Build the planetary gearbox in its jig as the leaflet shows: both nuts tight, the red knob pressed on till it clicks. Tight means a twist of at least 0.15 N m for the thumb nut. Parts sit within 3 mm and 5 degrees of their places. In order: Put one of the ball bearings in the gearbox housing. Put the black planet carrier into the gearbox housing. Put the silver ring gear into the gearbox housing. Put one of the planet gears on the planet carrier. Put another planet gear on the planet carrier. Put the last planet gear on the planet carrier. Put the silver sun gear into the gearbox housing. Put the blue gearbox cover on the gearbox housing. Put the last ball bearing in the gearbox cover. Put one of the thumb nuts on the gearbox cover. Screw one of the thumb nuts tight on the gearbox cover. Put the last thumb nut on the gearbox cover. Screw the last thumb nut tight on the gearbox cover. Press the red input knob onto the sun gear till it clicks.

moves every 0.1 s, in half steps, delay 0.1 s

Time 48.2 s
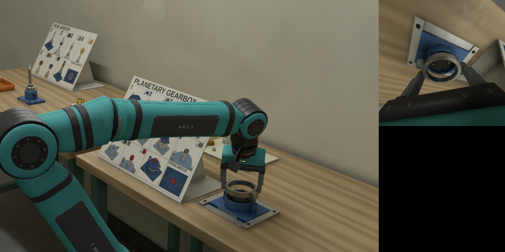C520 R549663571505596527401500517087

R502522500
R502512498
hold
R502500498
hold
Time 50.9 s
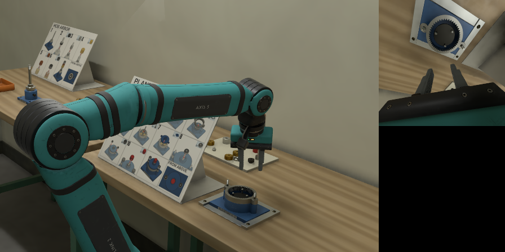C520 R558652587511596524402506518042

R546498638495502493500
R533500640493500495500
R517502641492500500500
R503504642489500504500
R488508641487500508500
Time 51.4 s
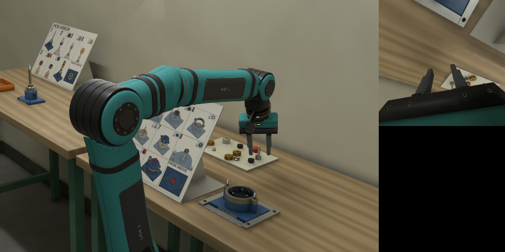C520 R567652615516597519402512518042

R475510639486500511500
R465510639486500513500
R460510637484500515500
R458512636485500517500
R458516629485500517500
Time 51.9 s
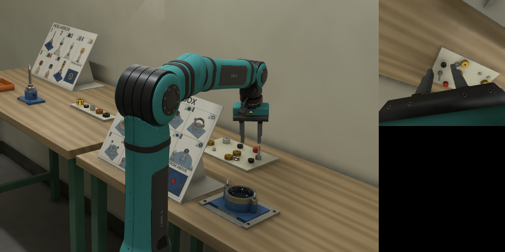C520 R563654643509599509402507518042

R466528604488500514500
R474542574492500510500
R485554539
R493556516
R496542503
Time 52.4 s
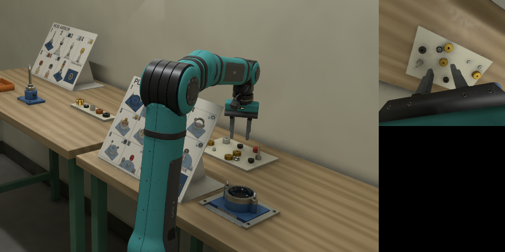C520 R557661664500600500402500517042

hold
hold
R500500498
hold
hold
hold
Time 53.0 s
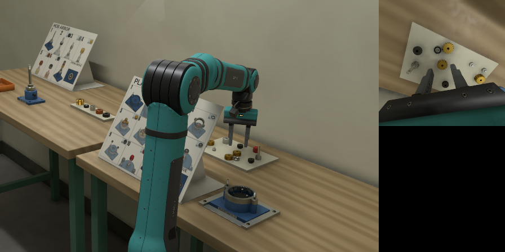C520 R556667664500600500402500517042

R498496498
R496494499
hold
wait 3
R497516496
R497532496500502500500
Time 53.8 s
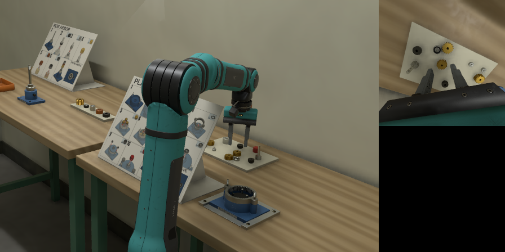C520 R556667664500600500402500517042

R497540496
R497534496
R497520496
hold
hold
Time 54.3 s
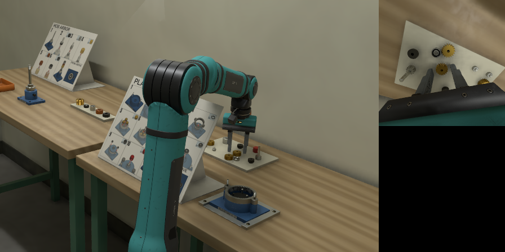C520 R556673664500600500402500518042

hold
R500496498500500500479
hold
hold
hold
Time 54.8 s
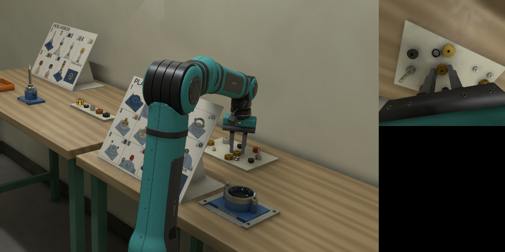C520 R556674664500600500402500518029

R500494498
R500474498
R498452498500500500504
R497428496
R499418494
R503416481502500498500
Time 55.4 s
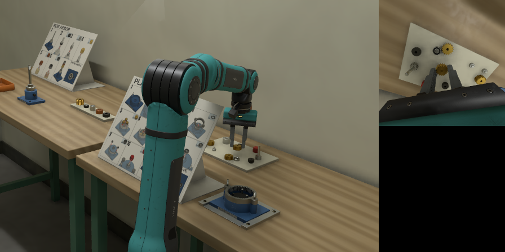C520 R556666664500600500402500518029

R507424462505500495500
R515440428511498492500
R522456398516498487500
R528470375518498485500
R527478365519500482500
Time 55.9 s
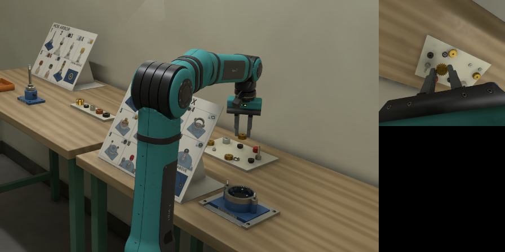C520 R559654653504600506402503518029

R526482361518500485500
R522484360514500487500
R515486359510500490500
R507488358
R498492356501498496500
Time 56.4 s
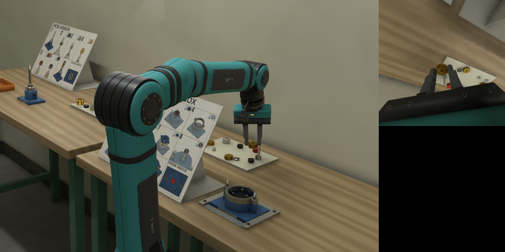C520 R564651625513598517402510518029

R489494354496498501500
R481498353491498506500
R472500353487500508500
R466502354484500513500
R463502354480500514500
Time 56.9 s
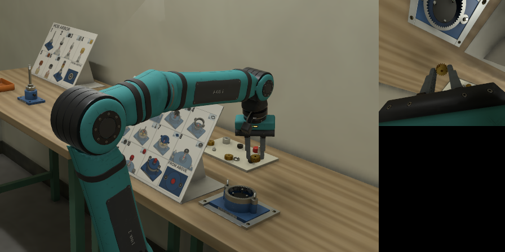C520 R561650596511598514402509517029

R461504356478500516500
R463508364478500516500
R470520393484500513500
R480534426487500510500
R490546461
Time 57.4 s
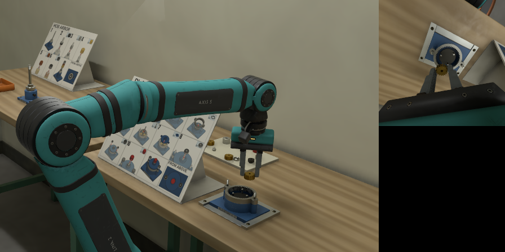C520 R554653570502600503401501516029

R497550482
R499538494
hold
hold
hold
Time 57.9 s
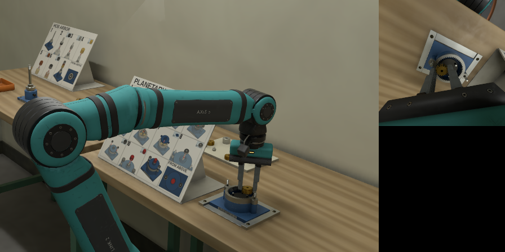C520 R553661567500600500401500516029

hold
hold
hold
R504500499
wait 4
R500504498
R500510498500498500500
R500514498
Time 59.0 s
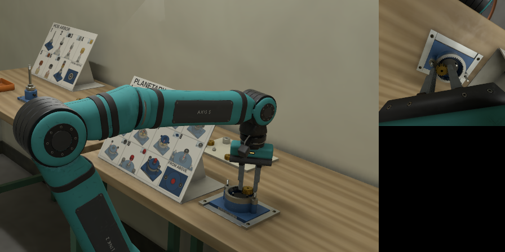C520 R553661567500600500401500516029

R500516498
R502516500
R502514500
hold
hold
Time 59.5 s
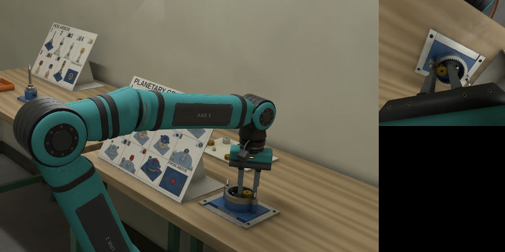C520 R553664567500600500401500515029

hold
R502500498
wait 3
R500500500500500500513
hold
hold
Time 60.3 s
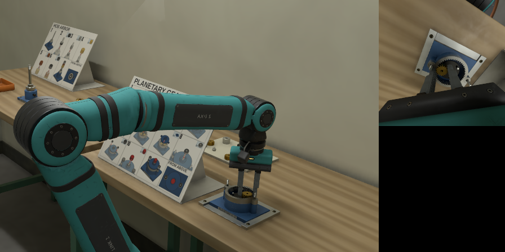C520 R553665567500600500401500515032

hold
hold
R502498498
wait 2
R500480498
R500460500
R503442506502500500500
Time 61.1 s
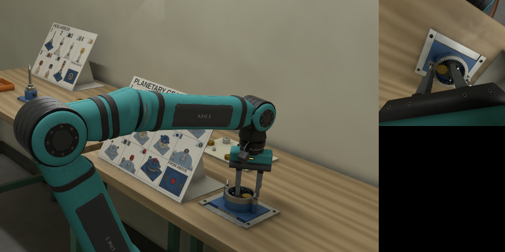C520 R553665567500600500401500515042

R507436517504500497500
R513448547507502495500
R521462582511502492500
R530478613513502490500
R533488632517502489500
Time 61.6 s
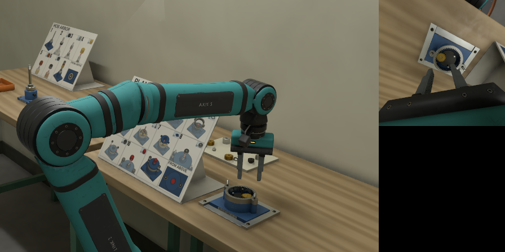C520 R554654573502600503401502516042

R535492640518502489500
R534496644518502489500
R529496645516502489500
R524498646516502489500
R514500646513502492500
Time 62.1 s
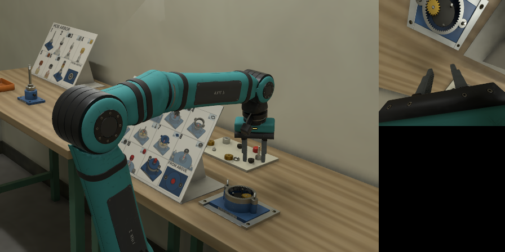C520 R561652601510599513402507518042

R503502646511502494500
R491504644
R479508643504504499500
R468510639500504502500
R458512637497502505500
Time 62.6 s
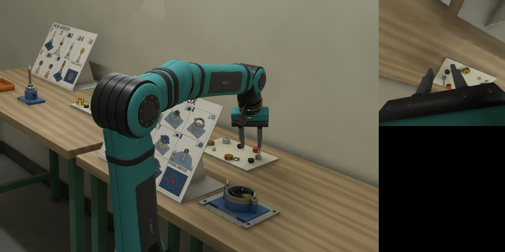C520 R562653630514597518403510520042

R448514632493502508500
R439516627490502510500
R433518625488502511500
R430518622486502511500
R428518620486502511500
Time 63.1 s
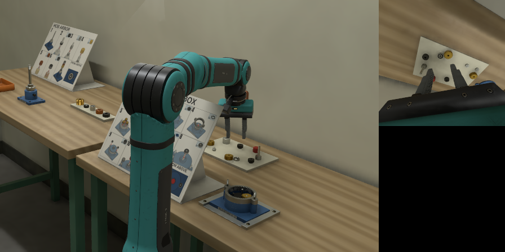C520 R552656657510599512403507521042

R428518620486502511500
R430520618487502513500
R436524609488502511500
R452534578492502508500
R471542544
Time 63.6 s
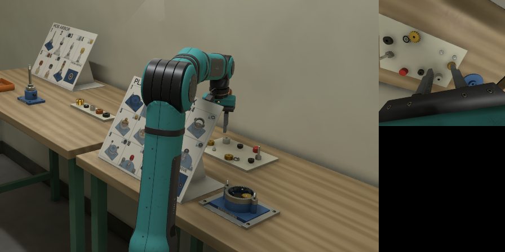C520 R538661681502600502402502522042

R487534515
R497520503500500502500
hold
R498500499
hold
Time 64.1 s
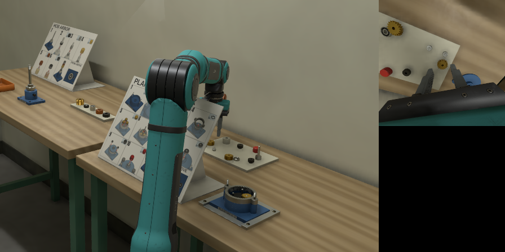C520 R534667687500600500403500523042

hold
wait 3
R497496497
hold
hold
R498514499
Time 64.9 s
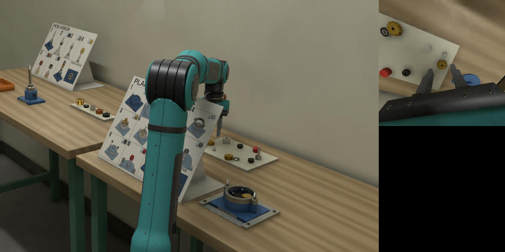C520 R534667687500600500403500523042

R497532497
R497540497
R497534497
R498518499
hold
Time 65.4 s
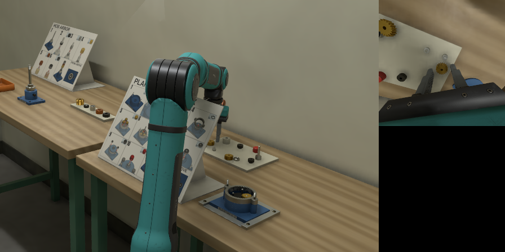C520 R534673687500600500403500523042

hold
hold
R500498498500502500479
hold
hold
hold
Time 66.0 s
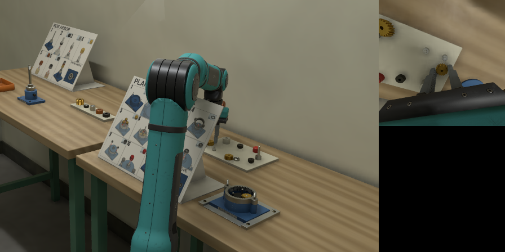C520 R534673687500600500403500523029

R499494496
R499474496
R499452496500500500504
R498428499
R499418496
R507418486502500500500
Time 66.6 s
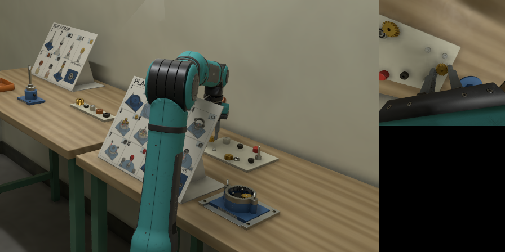C520 R534668687500600500403500523029

R517424467503500497500
R536440438507504494500
R552456409510506491500
R564472390512506491500
R571482381514506490500
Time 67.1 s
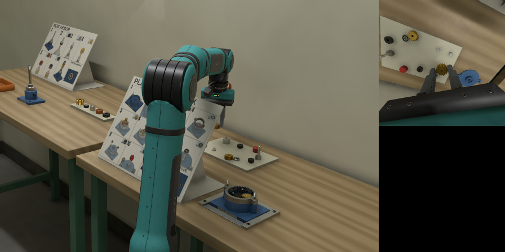C520 R539655679502600503403501525029

R571486378513506488500
R570488377513508488500
R571488376513508488500
R570488377514508490500
R568488374512508490500
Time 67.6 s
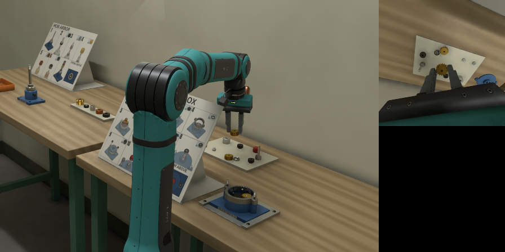C520 R553652655509599513405505530029

R562488373511508490500
R550490367508508493500
R538490361505508496500
R521492358500508500500
R503494356494508502500
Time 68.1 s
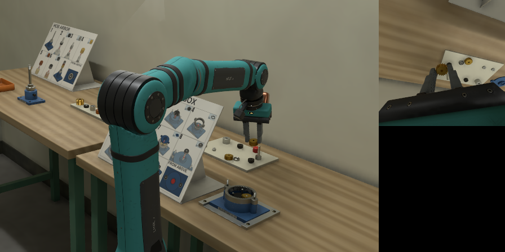C520 R565650629515597519407507535029

R482498357490510506500
R466500356485510510500
R451502358482508514500
R441502360481508517500
R437504364480508518500
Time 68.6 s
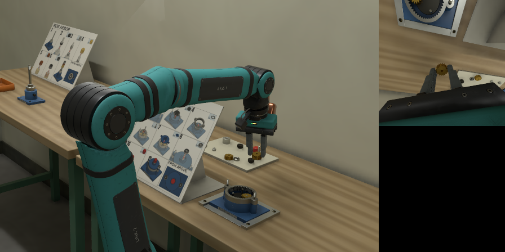C520 R562650601511599513409505541029

R439508372480508518500
R453520400484506514500
R468536433489504510500
R485548465
R495550485
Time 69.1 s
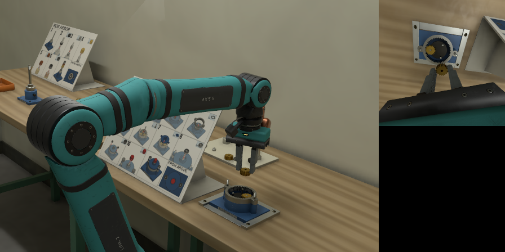C520 R551653578501600502410501545029

R499536494
hold
R499506498
hold
hold
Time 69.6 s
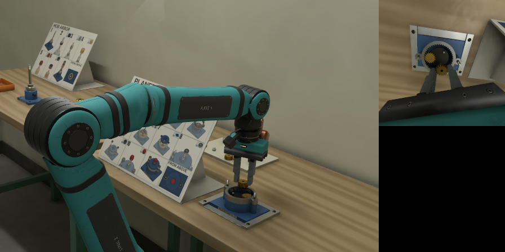C520 R551660576500600500411500545029

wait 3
R502498499
hold
R504500498
R502500499
hold
hold
R502504499
R499510498
R499514498
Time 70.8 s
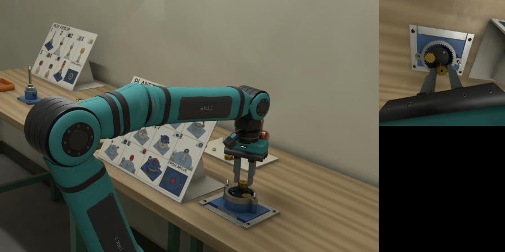C520 R551661576500600500411500545029

R499514498
R501514497
R502516499
R502514499
hold
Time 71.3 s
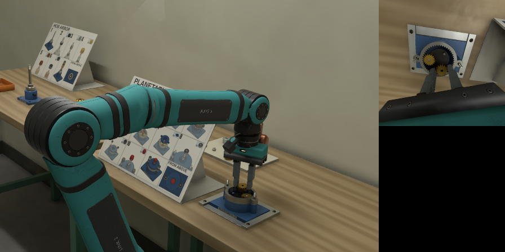C520 R551664576500600500411500545029

R503506501500500500500
hold
hold
R503498501
R503490501
R503482501
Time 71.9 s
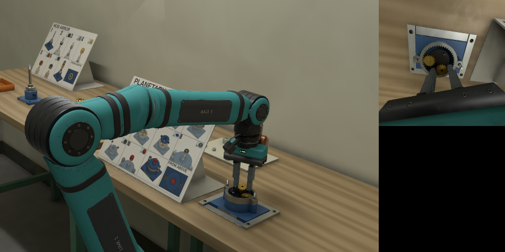C520 R551664576500600500411500545029

R503478501
R502482499
hold
R499494498
hold
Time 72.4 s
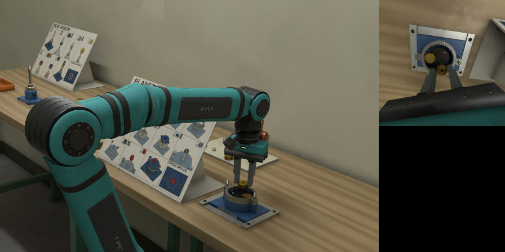C520 R551661576500600500411500545029

hold
hold
R502500499487500506500
R502502499477502512500
R503504501468502516500
R503506501470502515500
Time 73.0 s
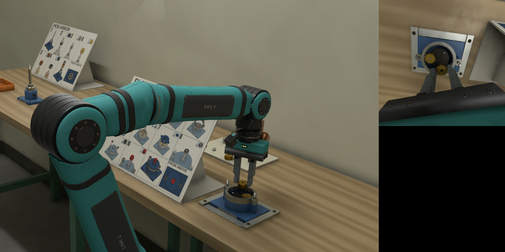C520 R551661576497600493411501545029

R502508499479502511500
R502508499
R499510498495500503500
R499510498
R501510497
